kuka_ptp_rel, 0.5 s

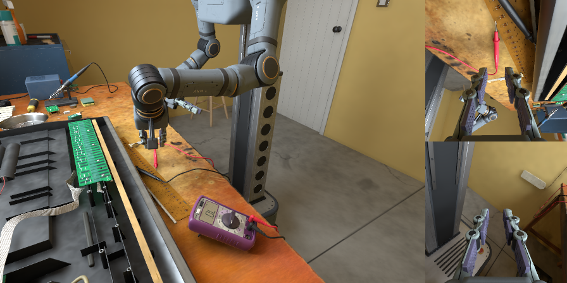R joints -22 8 84 71 -107 -147, 159 -70 770, -45 86 -26, 78 52 35, 24. L joints 13 21 83 50 -105 -104, 452 237 833, -15 -48 -87, 96 -29 0, 30. Torso joints 766. Camera 634 858 1178, -46 -75 -48, -86 51 2

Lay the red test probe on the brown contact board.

L: PTP_REL {A1 -0.48, A2 -3.51, A3 -4.89, A4 -4.35, A5 3.93, A6 -4.08}
